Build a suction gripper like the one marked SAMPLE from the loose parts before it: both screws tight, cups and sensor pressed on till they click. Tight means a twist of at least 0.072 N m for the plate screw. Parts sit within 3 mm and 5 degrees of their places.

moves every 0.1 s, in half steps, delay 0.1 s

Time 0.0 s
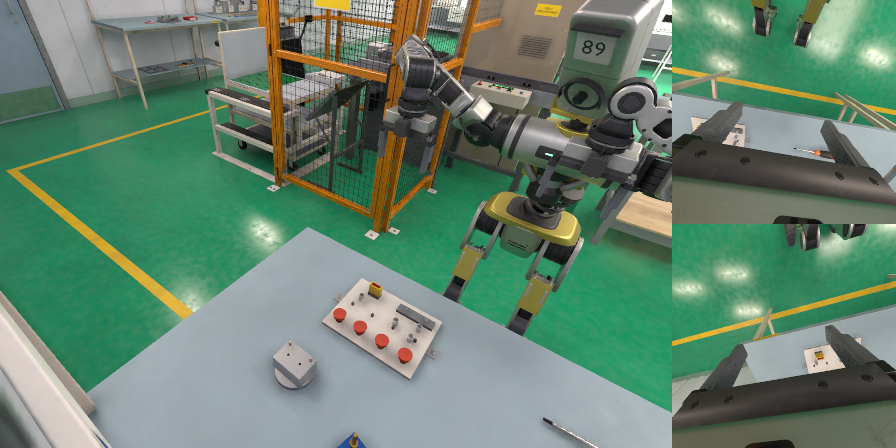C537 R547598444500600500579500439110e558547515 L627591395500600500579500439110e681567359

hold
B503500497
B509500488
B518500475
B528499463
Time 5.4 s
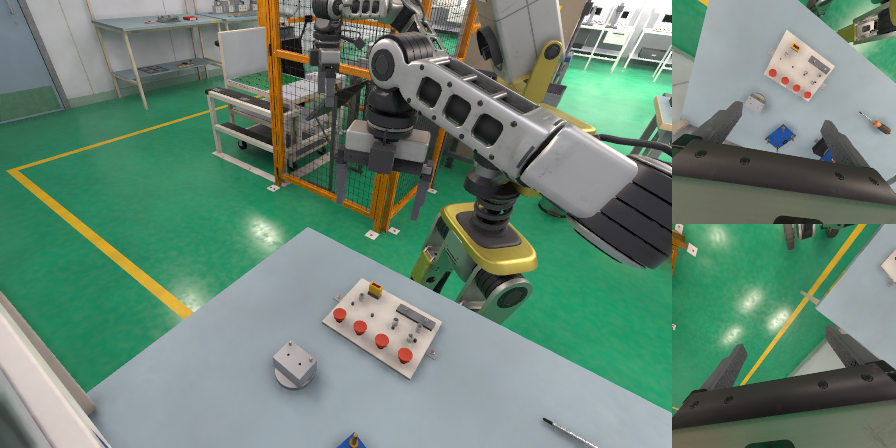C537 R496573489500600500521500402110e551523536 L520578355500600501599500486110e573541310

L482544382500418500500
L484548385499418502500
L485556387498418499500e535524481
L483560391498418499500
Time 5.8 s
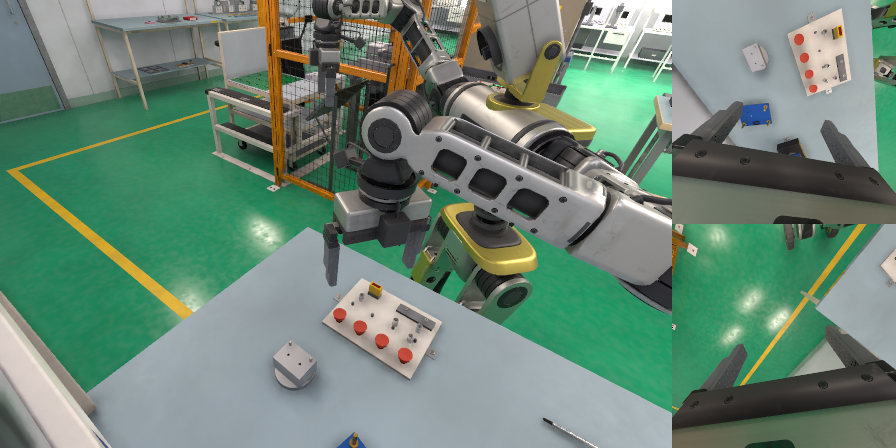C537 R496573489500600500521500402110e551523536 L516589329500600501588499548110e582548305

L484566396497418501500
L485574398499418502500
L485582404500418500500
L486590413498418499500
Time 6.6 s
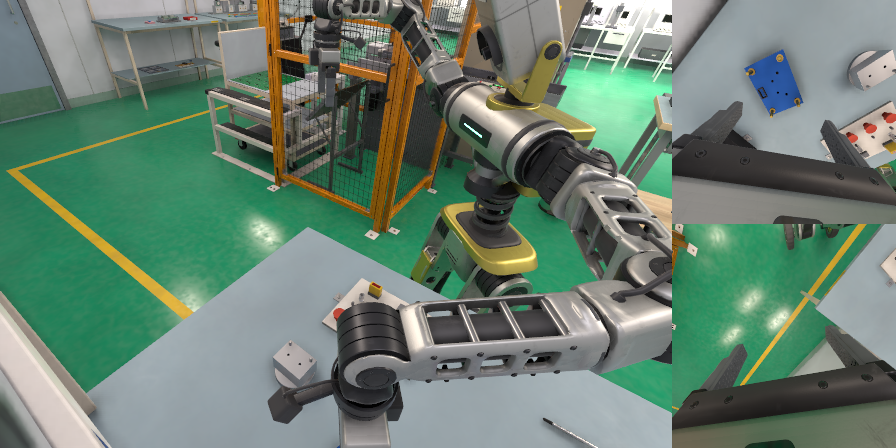C537 R496573488500600500521500402110e551523536 L511628292500600500480500598110e582562303

L494596483499426502500
L496568494500436500500
L496536500500460500500
L497514503499486502500
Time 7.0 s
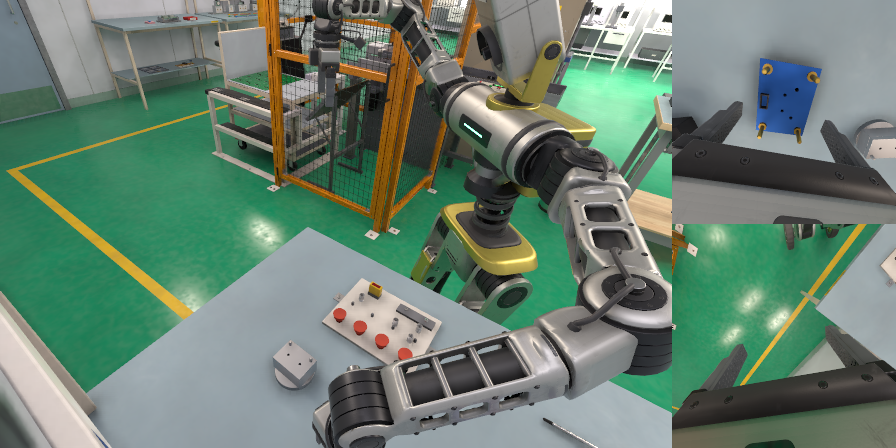C537 R496573489500600500521500402110e551523536 L511644290501600501438500579110e578567304

L499502502499498502500
hold
hold
L498510499
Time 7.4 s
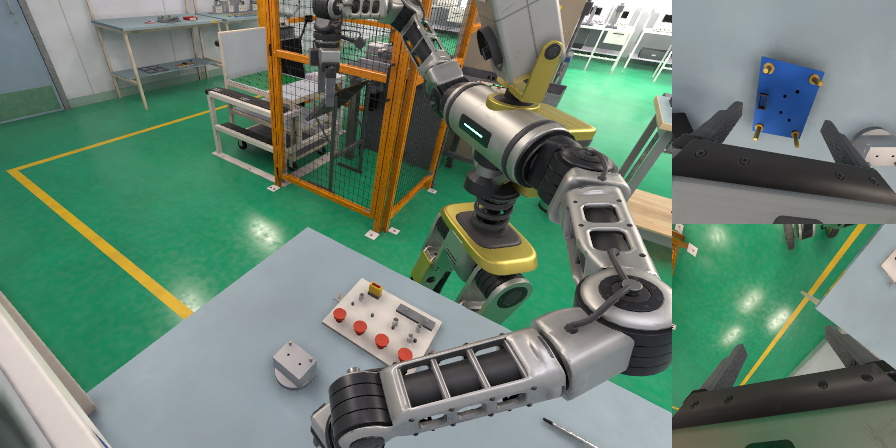C537 R496573489500600500521500402110e551523536 L511644290500600500437500578110e578567304

L497526497
L498540499
L500546500
L500540500
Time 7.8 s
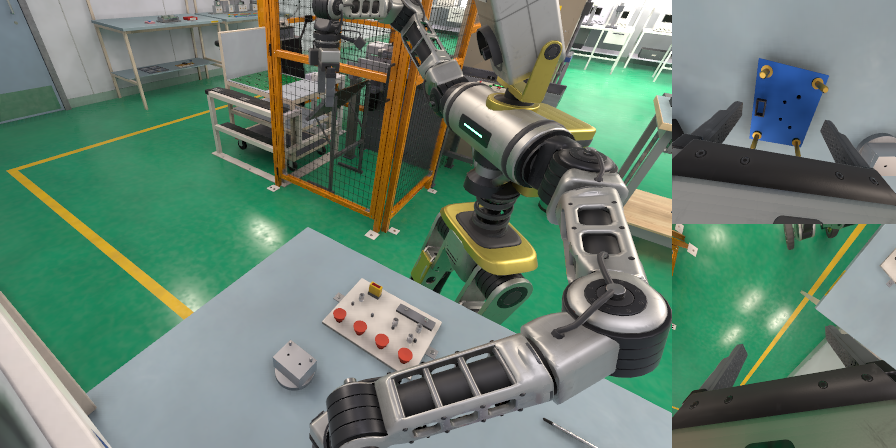C537 R496573489500600500521500402110e551523536 L511652290500600500438500578110e576571305

L500530500
L499518502
L499508502
L498502499
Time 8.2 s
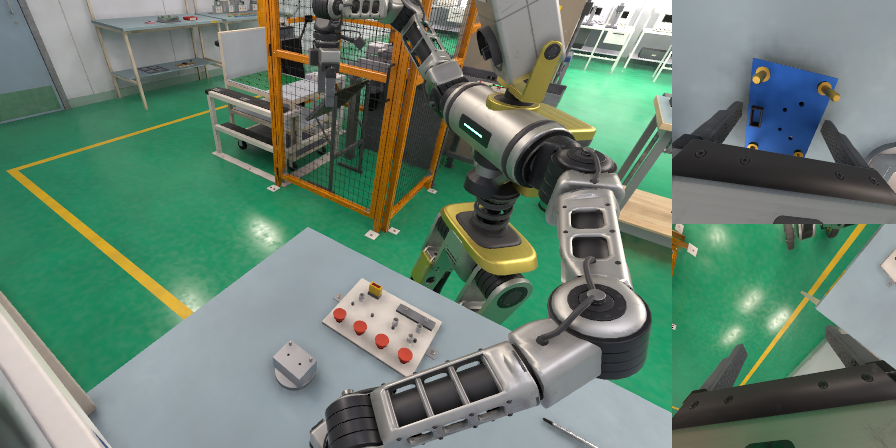C537 R496573489500600500521500402110e551523536 L511657290500600500438500578110e575573306

hold
hold
L500500500500500500460
L502500501500500500460
L500500500500500500460
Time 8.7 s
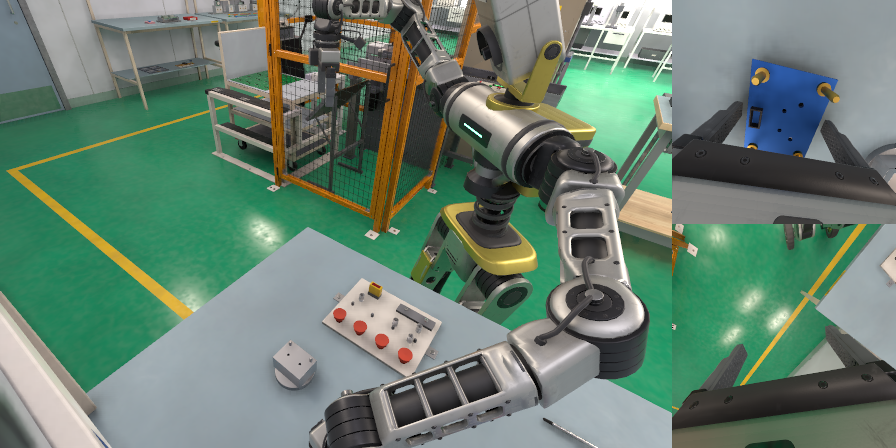C537 R496573489500600500521500402110e551523536 L510657290500600500438500578093e575573306

L500500500500500500490
L500500500500500500490
L500500500500500500490
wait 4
L500480500e503486497
L500456500e507472494
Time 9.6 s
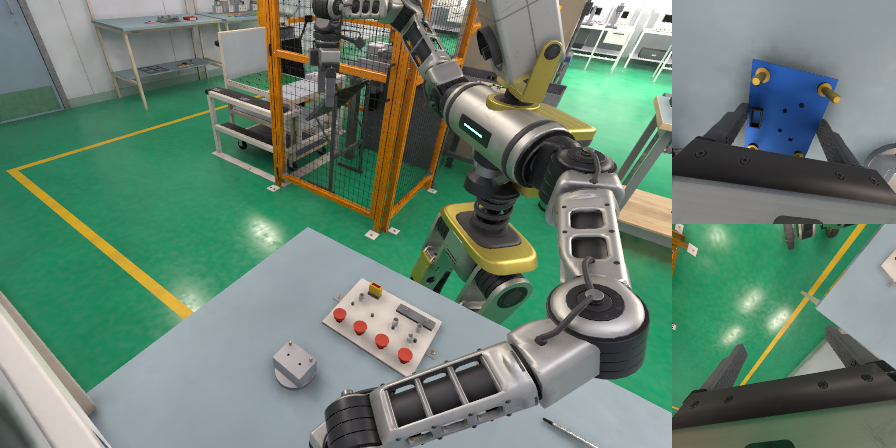C537 R496573488500600500521500402110e551523536 L511655290500600500438500578093e575572306

L497424507e514462490
L491404524500508500500e516464491
L474422557500548500500e496474500
L460458590500590500500e472484511
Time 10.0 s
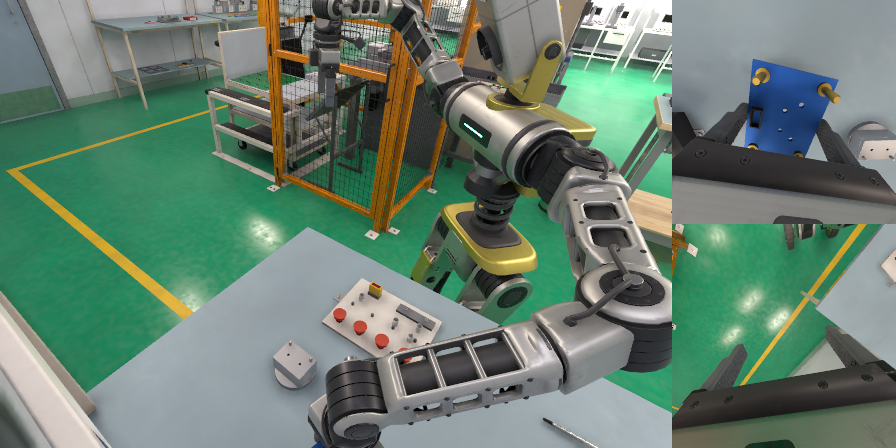C537 R497573488500600500521500402110e551523536 L508638296499600500450500587093e577565304

L455498603499610497500e456498520
L457520597500610500500e450508524
L469530572502598501500
L483528540502580501500
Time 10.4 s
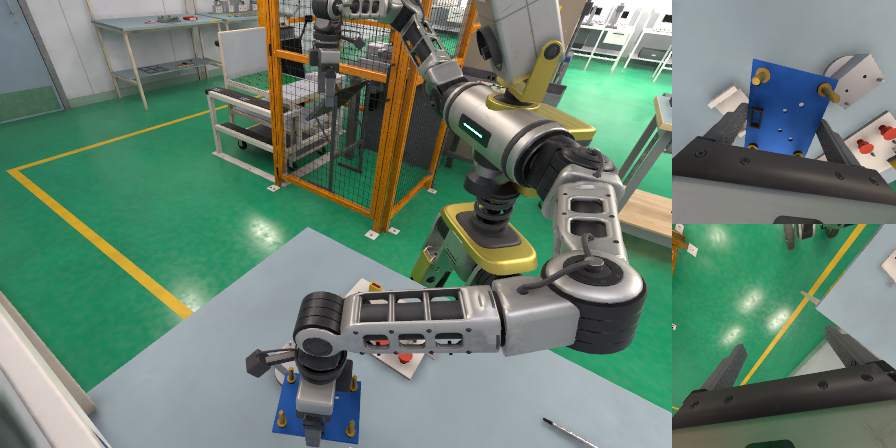C537 R496573489500600500521500402110e551523536 L499641316500600500528500596093e568565309

L492516516500546500500
L498504506
hold
hold
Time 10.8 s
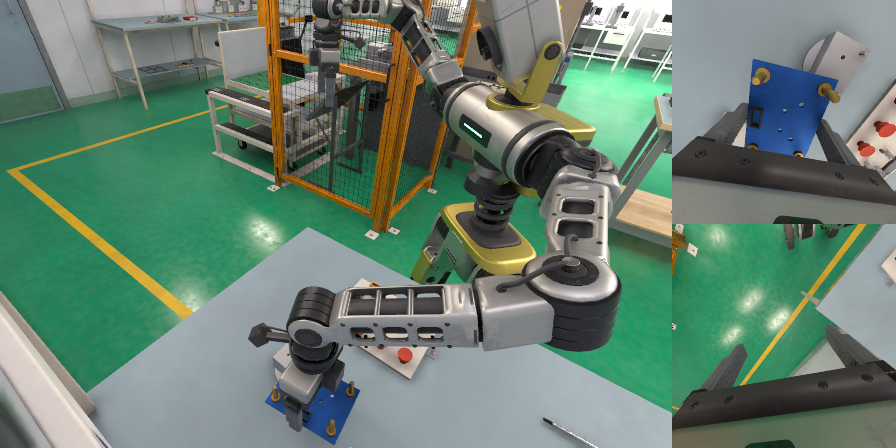C537 R496573489500600500521500402110e551523536 L498644318500600500547500588093e566567310

hold
hold
R500500500
L501498498
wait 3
L493488519500506500500
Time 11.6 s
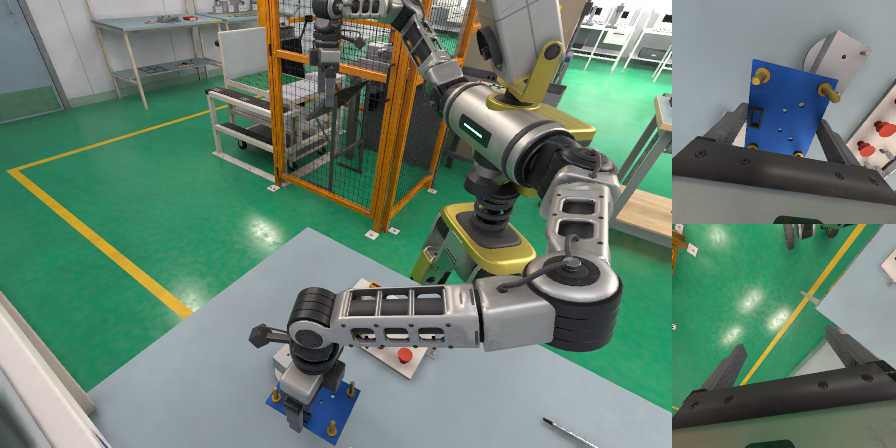C537 R496573488500600500521500402110e551523536 L498644318500600500547500588093e566567310

L482480542500514500500
L465490576500518500500
L455508596500518500500
L463522580500516500500
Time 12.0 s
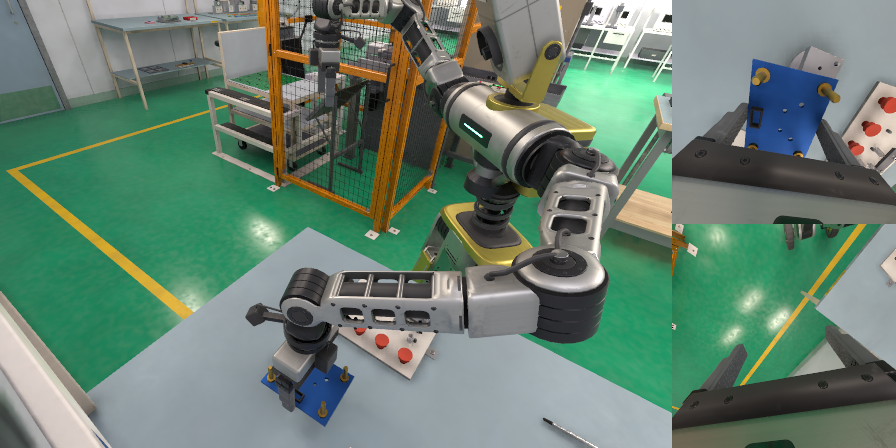C537 R496573488500600500521500402110e551523536 L493642330500600500556500583093e558567316

L478526547499512502500
L491518518501508503500
L498506506
hold
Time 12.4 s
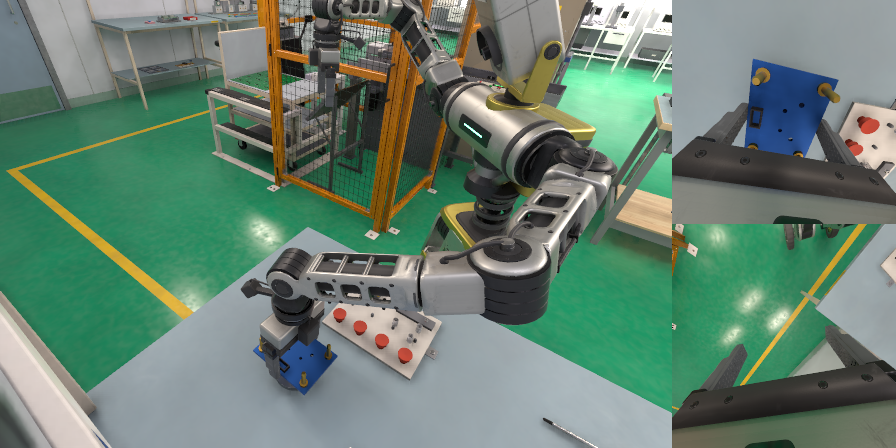C537 R496573488500600500521500402110e551523536 L488646339500600500562500578093e554569319

hold
L500502500
L501506498
L501508498
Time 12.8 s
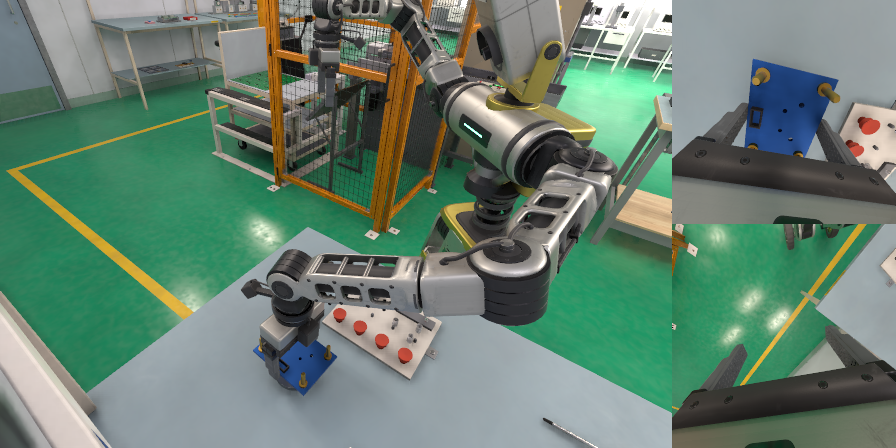C537 R496573488500600500521500402110e551523536 L488647339500600500562500578093e554570319

L500510500
L500510500
L502510501
hold
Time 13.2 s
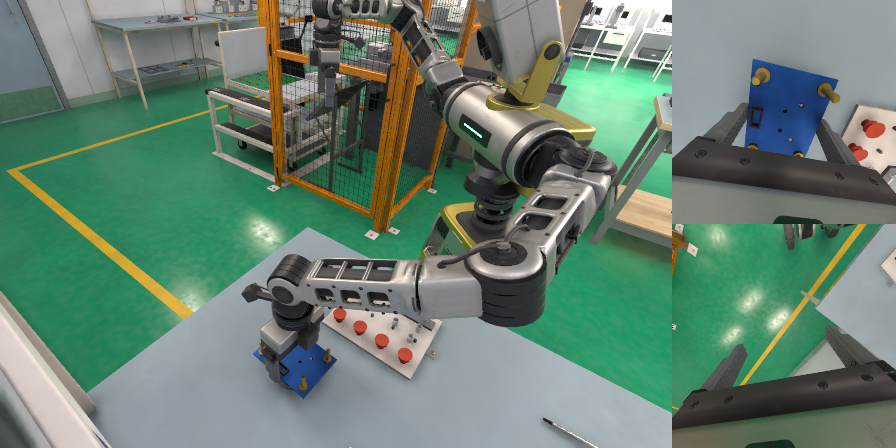C537 R496573488500600500521500402110e551523536 L488650339499600500562500578093e554571319

L500500500
hold
hold
L500500500500500500517
hold
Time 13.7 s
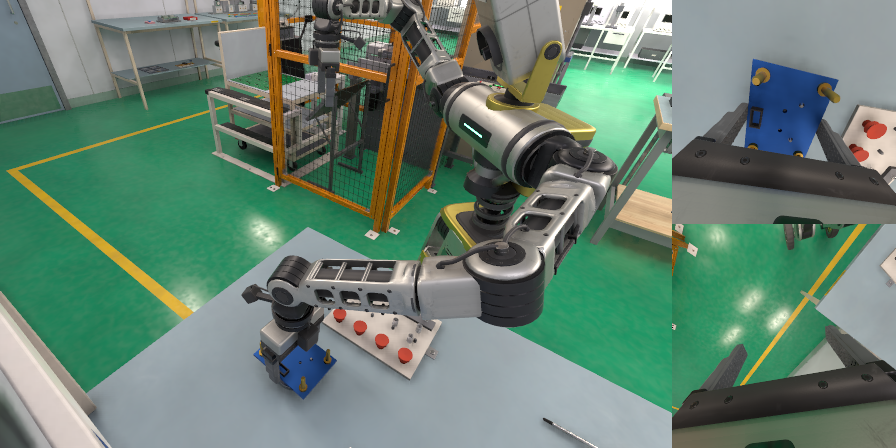C537 R496573488500600500521500402110e551523536 L488650339500600500562500578099e554571320

hold
hold
L500488500
L500466500
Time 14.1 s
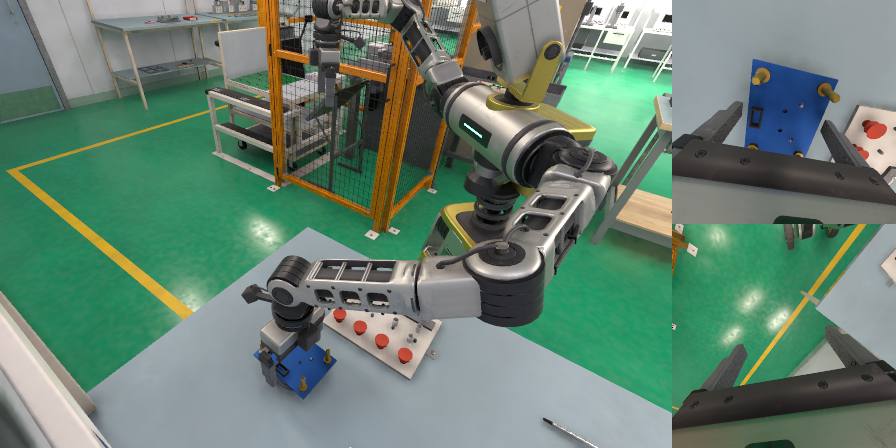C537 R496573488500600500521500402110e551523536 L488649339500600500562500578110e554570319

L502436501e505462491
L504404501
L523396513500488500464
L558412535501470498500
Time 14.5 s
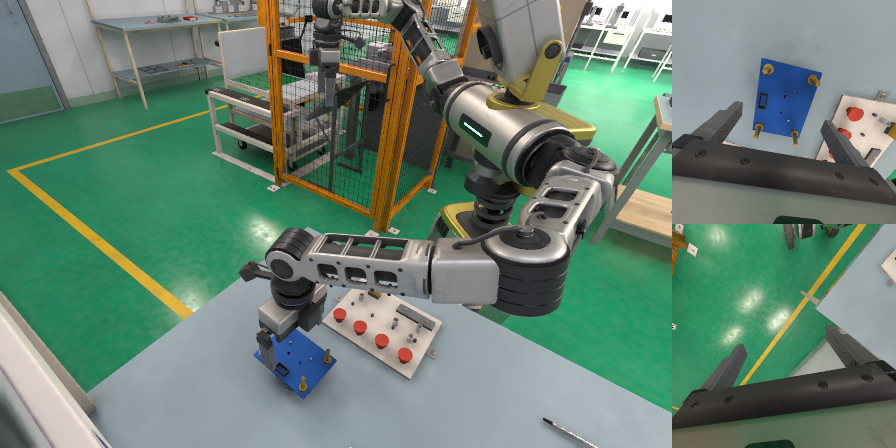C537 R496573489500600500521500402110e550523536 L490630340499600500560500580092e557561316

L586440550499458497460
L602468558498454499464
L609490562500454500472
L613504564501454498500e541496477
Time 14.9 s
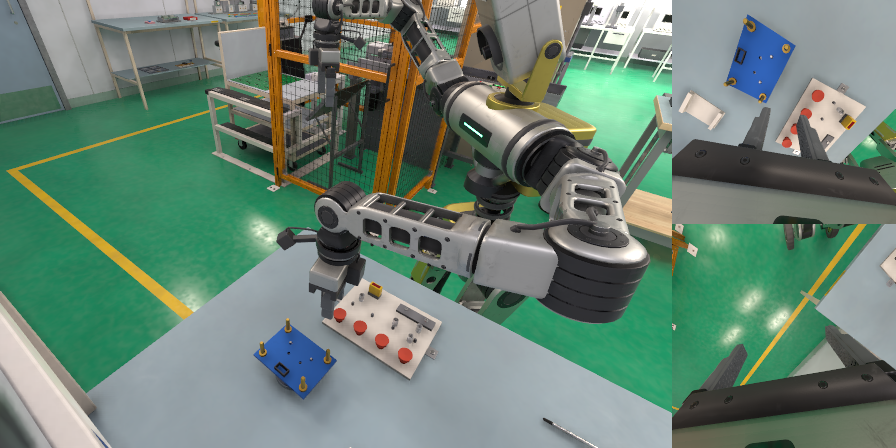C537 R496573489500600500521500402110e550523536 L511621352499600499531501595024e568556309

L611516563501454498500e529498485
L609528562503454499500e521504491
L607540562503454499500
L601552560501454498500
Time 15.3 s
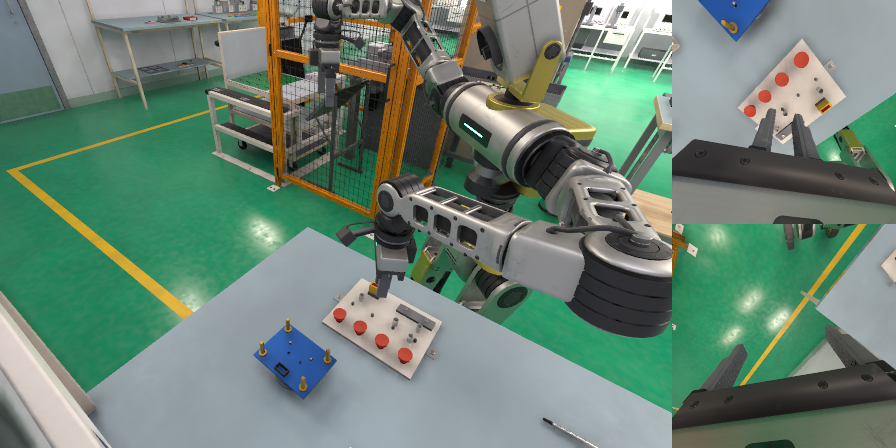C537 R496573489500600500521500402110e550523536 L535627366499600500496500600024e573557307

L586572550501454498500
L565592537501454498500
L542590524503464499500e475548514
L517570511503482499500
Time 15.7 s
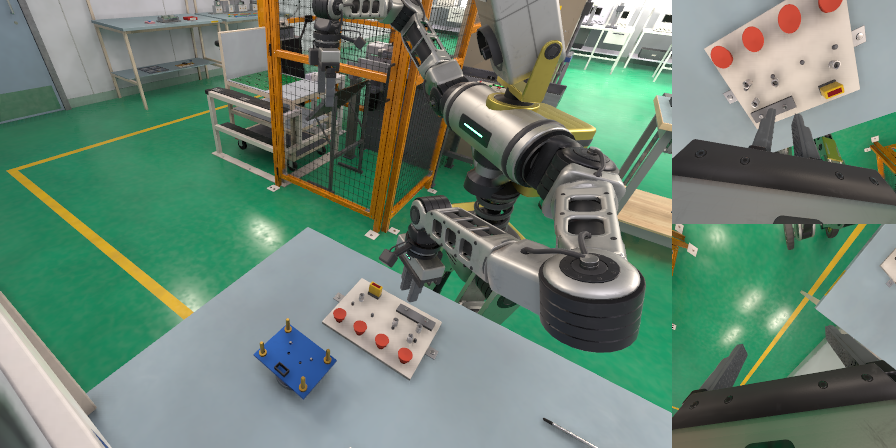C537 R496573488500600500521500402110e551523536 L549645374500600500465500594024e568567309

L503544503
L500518500
hold
hold
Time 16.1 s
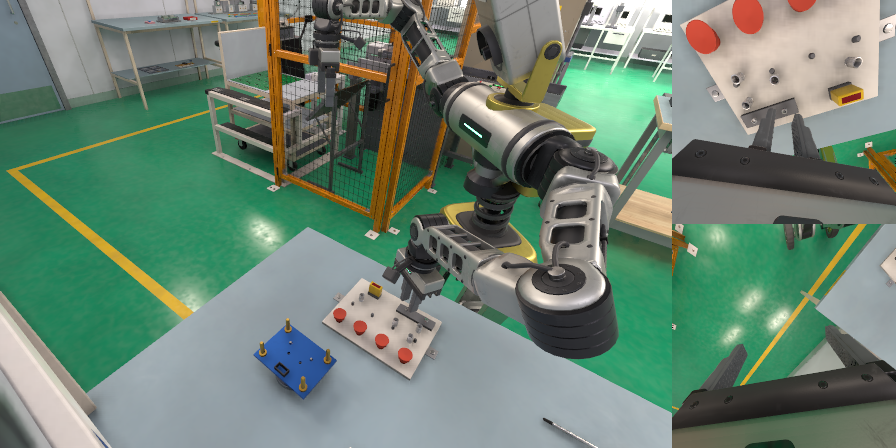C537 R496573488500600500521500402110e551523536 L550651375500600500463500593024e567570310

hold
L500500500
L500502500
L498510499
L498516499
L498518499
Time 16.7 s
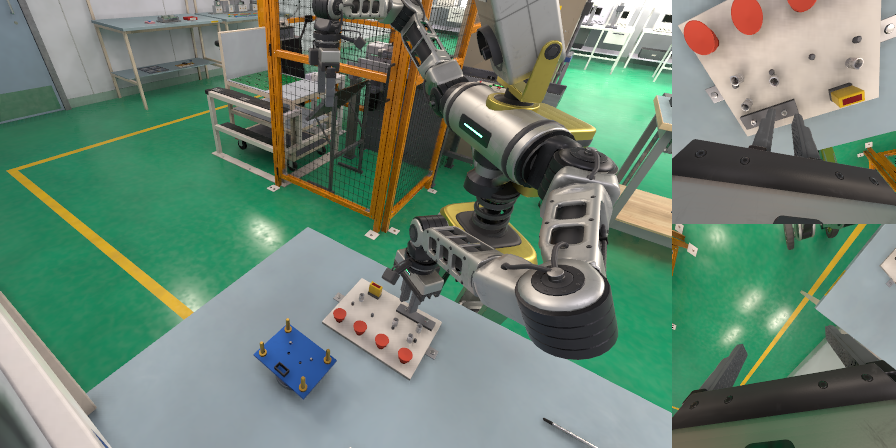C537 R496573488500600500521500402110e551523536 L549652375500600500463500593024e567571310

L498518499
L500512500
hold
L500502500
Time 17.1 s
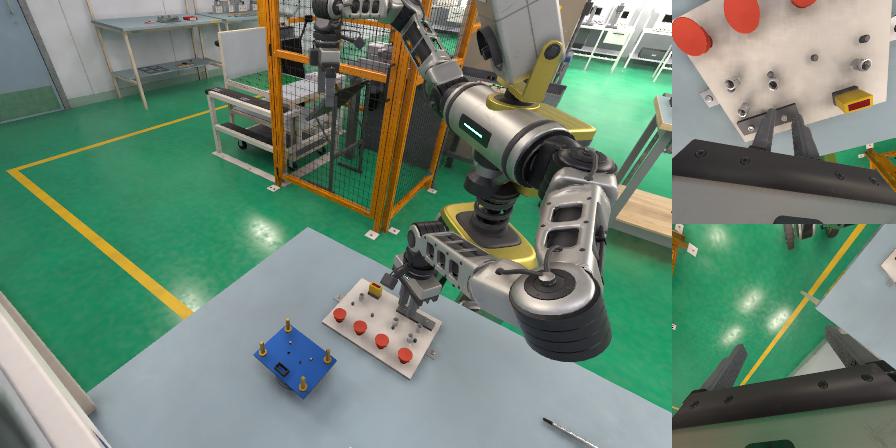C537 R496573488500600500521500402110e551523536 L549655375500600500463500593024e566572310

L500502500500500500476
hold
hold
hold
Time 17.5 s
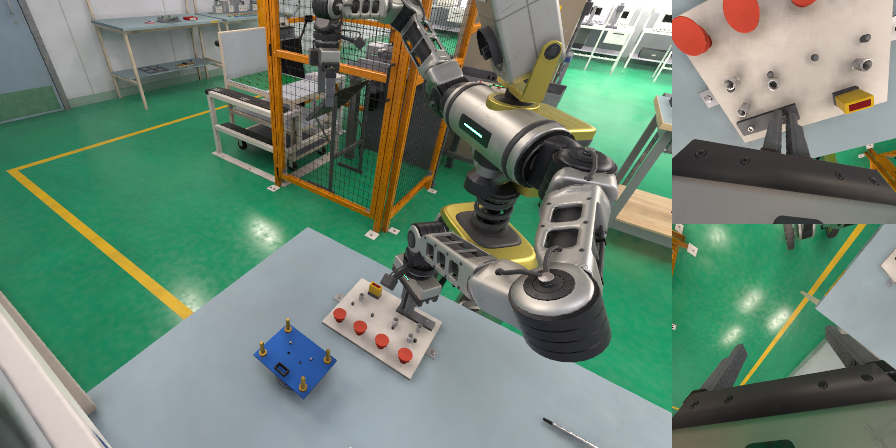C537 R496573488500600500521500402110e551523536 L549655375500600500463500593007e566572310

hold
hold
L500476500
L498448499
L491418496
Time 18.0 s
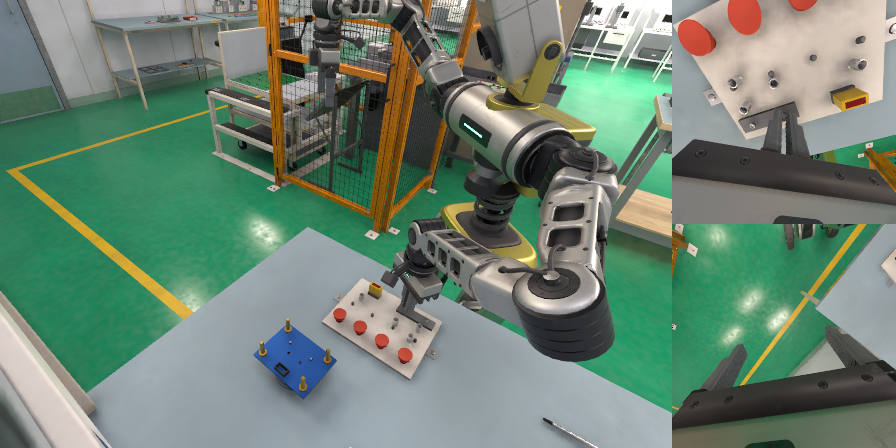C537 R496573488500600500521500402110e551523536 L549650375500600500463500593007e568570309

Re498500499 L478400490500492500500e519442490
L445412471498458499500e518450492
L413438454498420499500e512468496
L393466445500402500500e503484499
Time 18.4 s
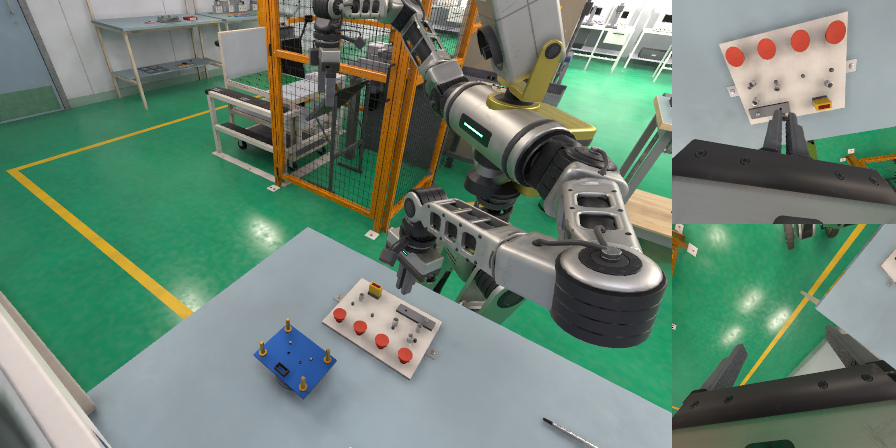C537 R496573489500600500521500402110e550523536 L538632369500600500436500577007e571560307

L386484440500400500500e490494505
L384498439500400500500e476500512
L383508441499400502500e462504522
L386516440499400502500e456510526
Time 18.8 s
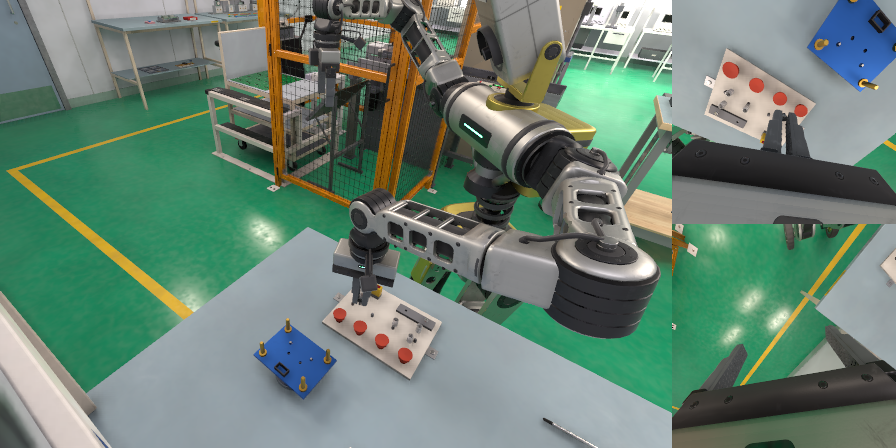C537 R496573488500600500521500402110e551523536 L513630355500600500401500511007e566559310

L388524441499400502500e452514531
L392538442497400501500e444522541
L399546449497404501500e442530546
L432548466499414502500e458526538
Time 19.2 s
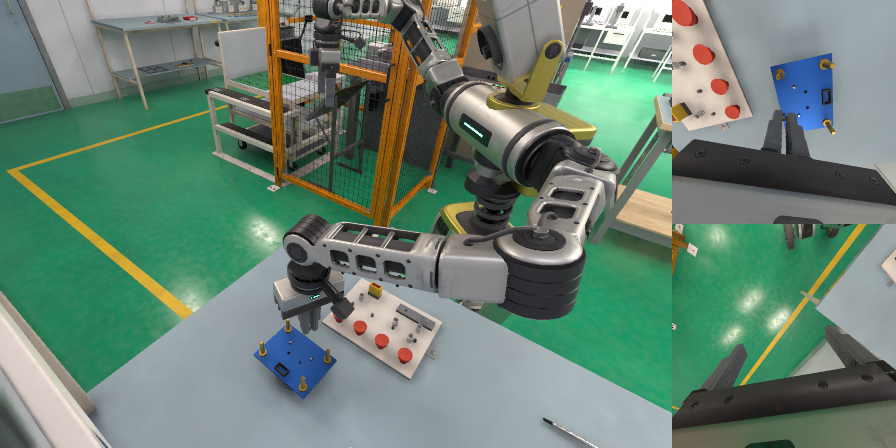C537 R496573488500600500521500402110e550523536 L489637343501600500420501440007e554564319

L466544483499428502500e476524523
L488528493497458501500e489518511
L498512499e496504505
L500500500499498502500e501500498
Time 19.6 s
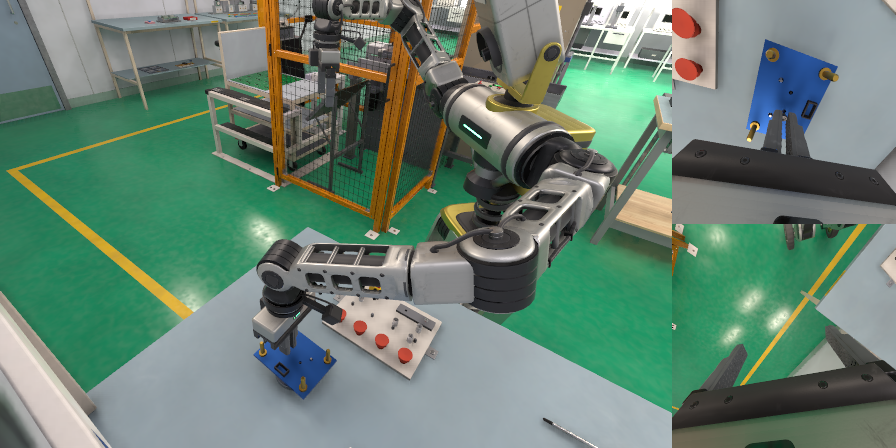C537 R496573488500600500521500402110e550523536 L485643340500600500445500416007e551567322

Le501500498
hold
hold
L502504501
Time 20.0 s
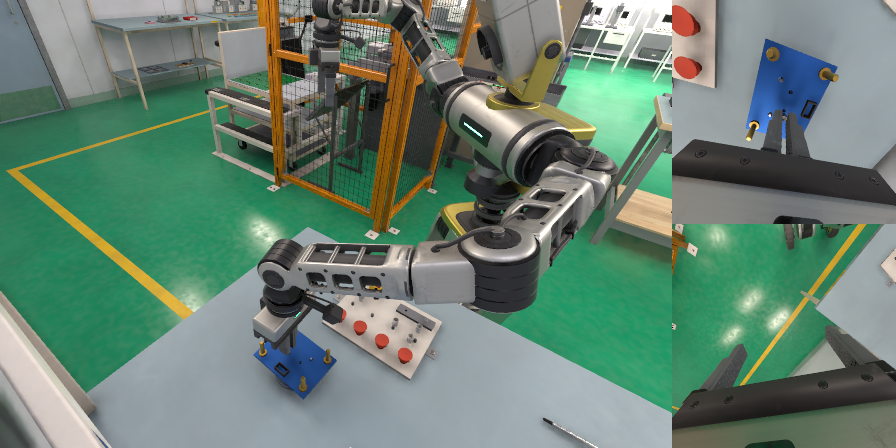C537 R496573488500600500521500402110e550523536 L485643340500600500446500416007e551567322

L503504499
L503504497
L501506498
L500508500
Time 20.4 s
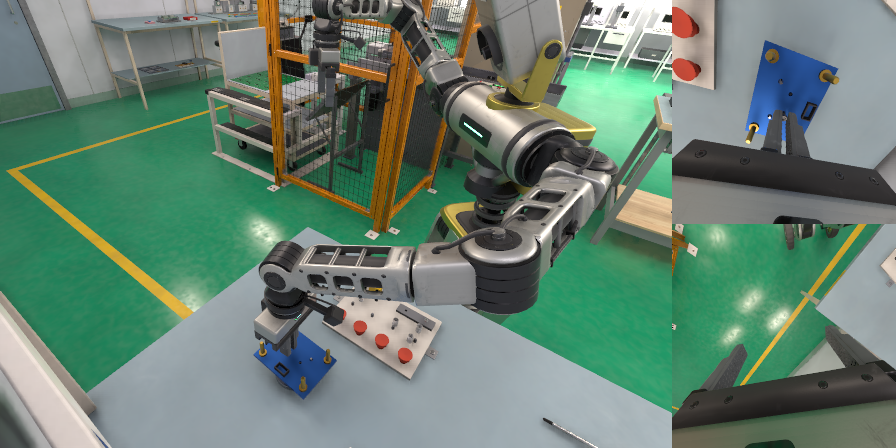C537 R496573488500600500521500402110e550523536 L485644340499600500446500416007e552568321

L500510500
hold
hold
hold
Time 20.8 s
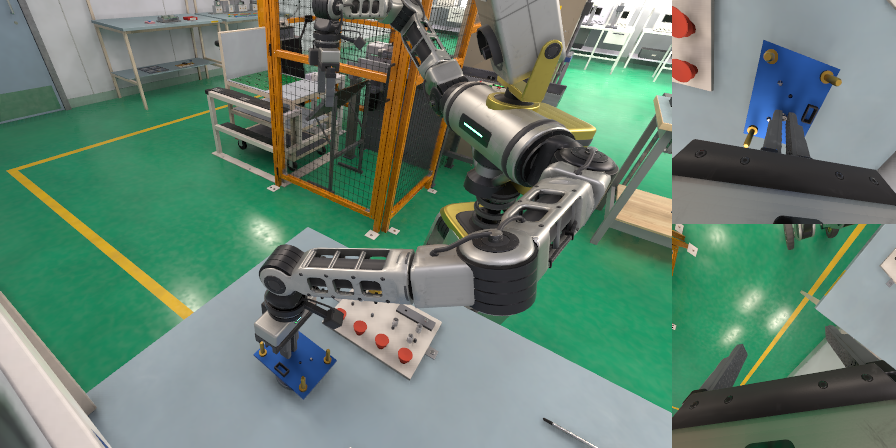C537 R496573488500600500521500402110e550523536 L485646340500600500446500416007e551568322

L499504502
L499506502500508500500
L500504500500550500500
L500500500500594500500
L500500500500614500500
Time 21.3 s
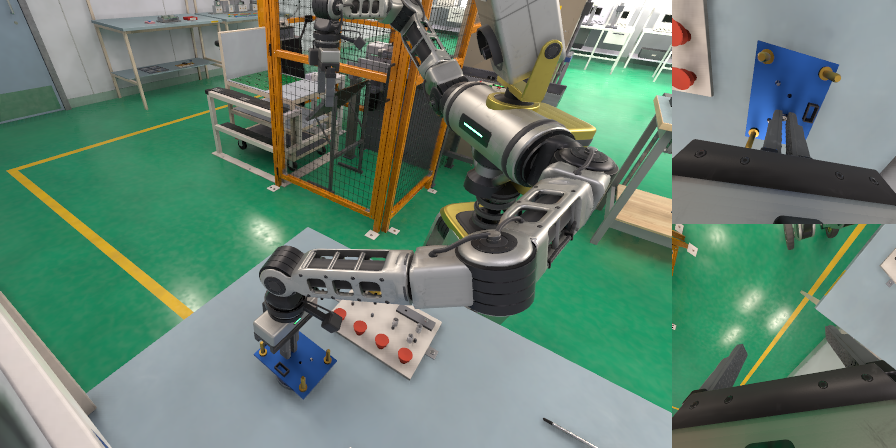C537 R496573488500600500521500402110e550523536 L485646340500600500426500433007e551569322

L500500500500618500500
L500500500500618500500
L500500500500618500500
L500500500500618500500
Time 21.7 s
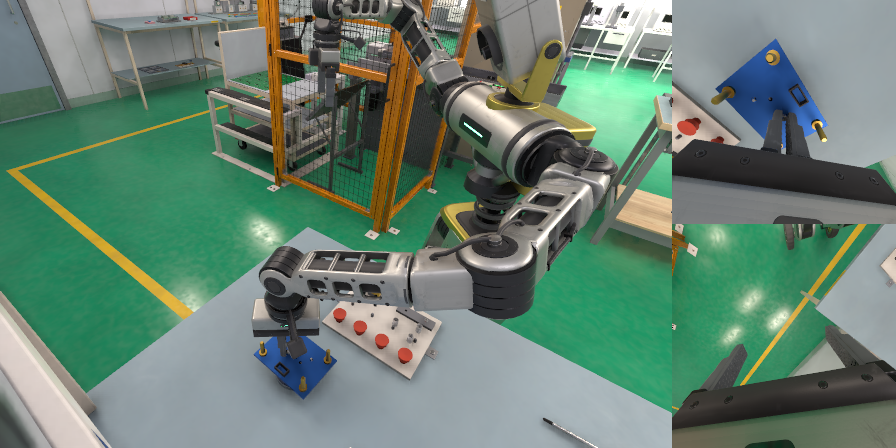C537 R496573488500600500521500402110e550523536 L485646340500600500401500516007e552570322

L500500500500618500500
L500500500500618500500e497498501
L500500500500618500500
L500500500499618502500
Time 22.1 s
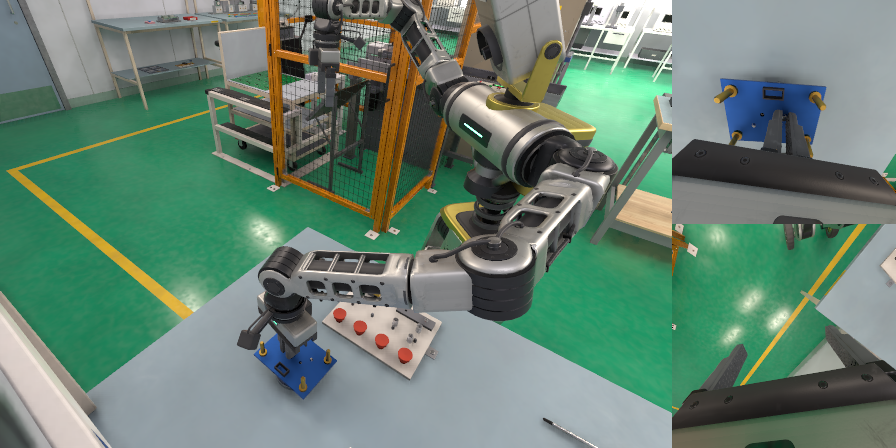C537 R496573489500600500521500402110e551524536 L485646340500600500450500587007e551570322

L503500499499618502500
L501500498500618500500
L500500500500618500500
L500500500500618500500e499494502
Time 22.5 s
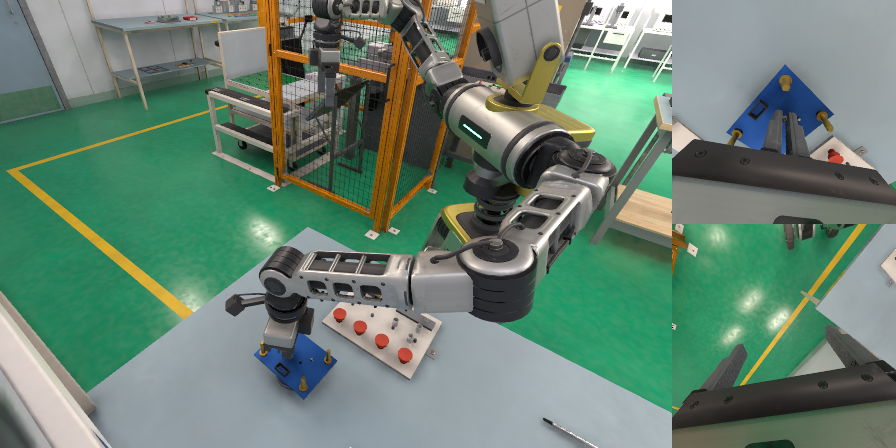C537 R496573489500600500521500402110e551524536 L485646340500600500537500593007e552571321

L500500500500618500500
L500500500500618500500
L500500500500618500500
L500500500500618500500
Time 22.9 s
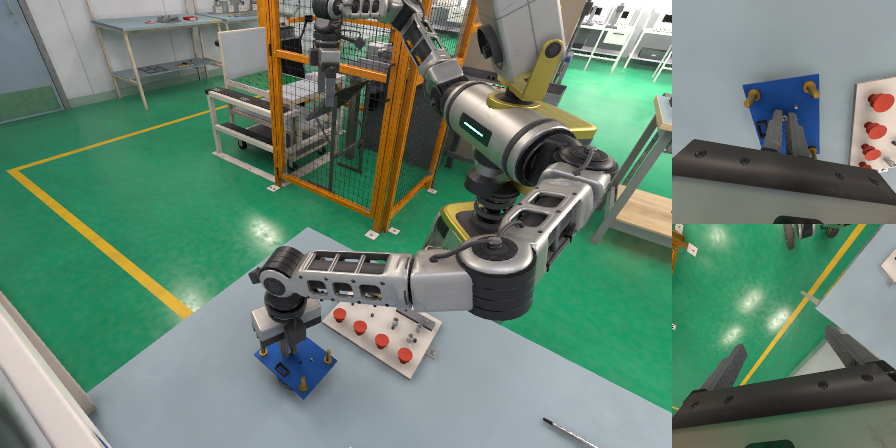C537 R496573488500600500521500402110e550523536 L485647340500600500596500529007e552571322

L500500500500618500500
L500500500500618500500
L500500500500616500500
L500500500500618500500
